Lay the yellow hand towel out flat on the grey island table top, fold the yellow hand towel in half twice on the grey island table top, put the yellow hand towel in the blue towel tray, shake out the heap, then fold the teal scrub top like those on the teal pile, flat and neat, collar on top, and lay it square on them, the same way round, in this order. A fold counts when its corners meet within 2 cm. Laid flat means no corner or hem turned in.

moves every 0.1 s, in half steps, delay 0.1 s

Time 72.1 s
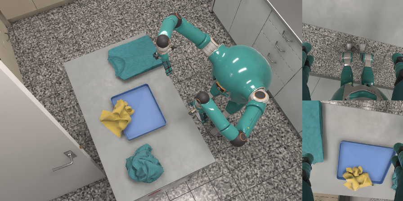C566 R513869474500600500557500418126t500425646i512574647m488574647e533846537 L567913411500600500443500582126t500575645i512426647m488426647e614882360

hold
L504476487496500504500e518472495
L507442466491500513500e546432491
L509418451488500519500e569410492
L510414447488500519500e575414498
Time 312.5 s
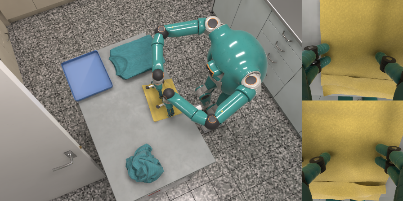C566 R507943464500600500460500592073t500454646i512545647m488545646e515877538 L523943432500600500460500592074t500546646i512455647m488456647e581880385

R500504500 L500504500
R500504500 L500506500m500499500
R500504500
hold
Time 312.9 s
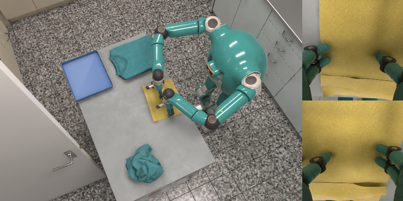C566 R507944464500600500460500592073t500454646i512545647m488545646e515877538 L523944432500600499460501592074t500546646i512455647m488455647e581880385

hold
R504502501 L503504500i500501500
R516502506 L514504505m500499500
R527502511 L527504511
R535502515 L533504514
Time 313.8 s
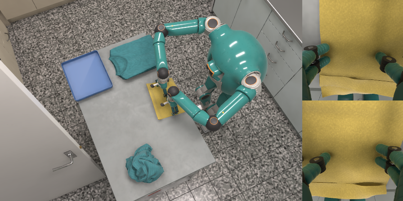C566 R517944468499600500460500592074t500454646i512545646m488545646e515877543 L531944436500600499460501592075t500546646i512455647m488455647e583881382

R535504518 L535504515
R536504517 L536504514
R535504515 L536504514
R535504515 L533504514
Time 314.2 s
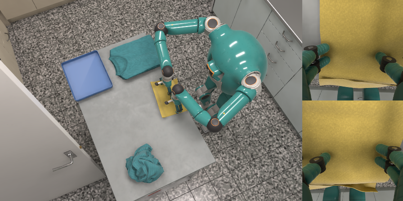C566 R523944471499600500460500592073t500454646i512545646m488545647e515877545 L537944438500600499460501592075t500546646i512455647m488455647e585881381

R532504515 L532504513m500501500
R520504510 L520504507
hold
hold
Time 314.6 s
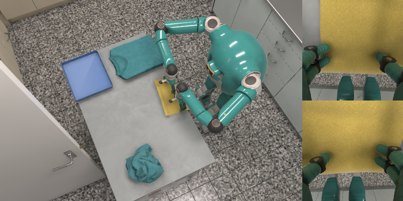C566 R529944474499600500460500592073t500454646i512545646m488545647e515877547 L543944441500600499460501592074t500546646i512455647m488455646e586881380

hold
hold
Rm500501500
hold
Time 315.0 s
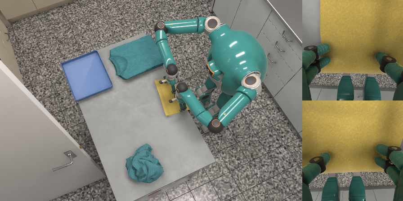C566 R529944474499600500460500592073t500454646i512545646m488545647e515877547 L543944441500600499460501592074t500547646i512455646m488455646e586881380

hold
hold
hold
hold
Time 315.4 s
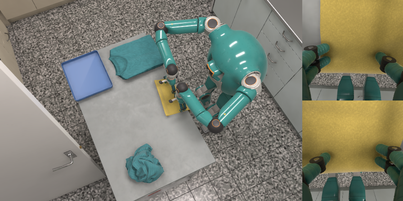C566 R529944474500600500460500592073t500454646i512545646m488545647e515877547 L543944441500600499460501592074t500547646i512455646m488455646e586881380

hold
Lm500500501
hold
hold
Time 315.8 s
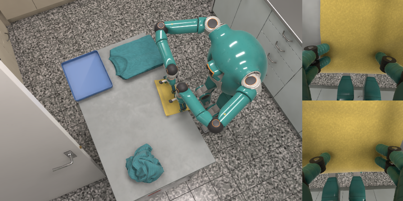C566 R529944474500600500460500592073t500454646i512545646m488545647e515877547 L543944441500600499460501592074t500547646i512455646m488455646e586881380

hold
hold
R499504499 L500504500
R488504495 L490504496
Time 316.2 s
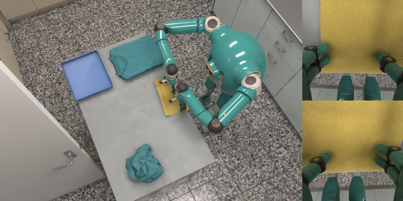C566 R529944474500600500460500592073t500454646i512545646m488545647e515877546 L543944441500600499460501592074t500547646i512455646m488455647e586881380

R478504491 L480504490
R470502489t500499500 L471504487
R467502486 L471504487i500500501
R467504486i500500501 L471504487m500500499
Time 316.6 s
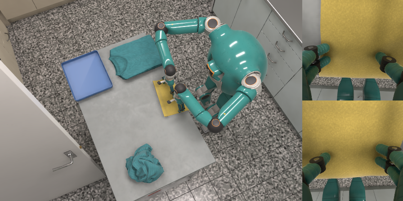C566 R525944472500600500460500592074t500454646i512545646m488545647e515878545 L539944439500600499460501592074t500547646i512455647m488455647e585881381

R470504486 L470504486
R470502486 L470504486
R468502487m500499500 L471504487
R468504487 L471504487
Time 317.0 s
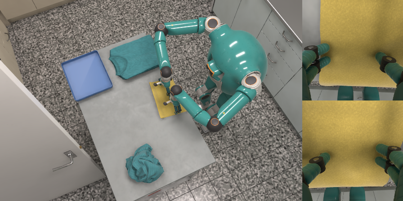C566 R519944470500600500460499592075t500454646i512545647m488546647e515878543 L534944436500600499460501592074t500547646i512455647m488455646e584881382

R468504487 L470504489m500500501
R470502486 L470504489i500500499
R468502487 L470504486
R468504487i500500499 L470504486
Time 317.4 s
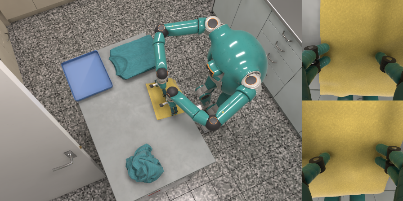C566 R513944467500600500460500592074t500454646i512545647m488545647e515878541 L527944434500600499460501592075t500547646i512455647m488455647e582881384

R470504486 L471504487
R470502486 L471504487
R468502487 L470504486i500500501
R468504487 L470504486
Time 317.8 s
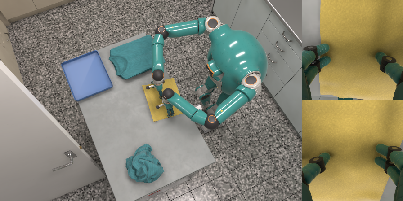C566 R506944464500600500460500592074t500454646i512545646m488545646e516878537 L521944431500600499460501592074t500547646i512455646m488455647e580881387

R470504486 L471504487
R470502486 L471504487
R471502487i500500501 L471504487
R480504493m500500501 L480504493
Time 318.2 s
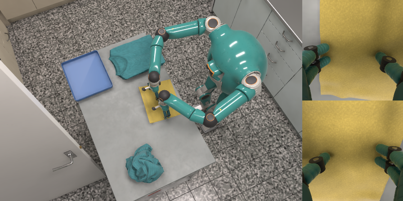C566 R500944461500600500460500592074t500454646i512545646m488545646e516878533 L515944428500600499460501592075t500547646i512455647m488455647e577880390

hold
R499504499 Li500501500
hold
R499502499 L499502499m500500499
R500482500 L499482499
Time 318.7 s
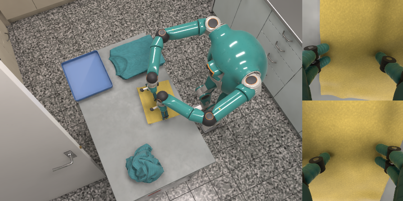C566 R498944460500600500460500592074t500454646i512545647m488545647e516878532 L513944427500600499460501592075t500547646i512455647m488455647e577880390

R502458504497500500500t500497500i500504500m500503500 L500458500500500503500t500503500i500497500m500496500
R506450517493496510500 L511452497498504511500
R513462533490492520500t500496500m500504500 L526462492494508522500t500503500i500496500
R516470542486490525500t500495500i500505500m500505500 L536470490491508527500t500505500i500495500m500495500
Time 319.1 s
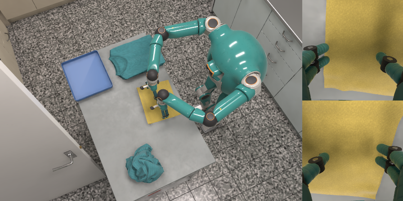C566 R498937462497600498459500591078t500452646i512547647m488547647e515874536 L513937427496600498461500592078t500548646i512453647m488452647e579877388

R515470543486490525500t500497500i500503500 L536470490491508527500t500503500i500497500m500497500
R516470542486492525500t500494500i500507500m500507500 L536472490491510527500t500507500i500493500m500493500
R518470543486492525500t500497500i500503500m500503500 L535472488491510527500t500502500i500497500m500498500
R518472543487490526500t500492499i500507499m500507499 L535472488491508527500t500508500i500492500m500493500
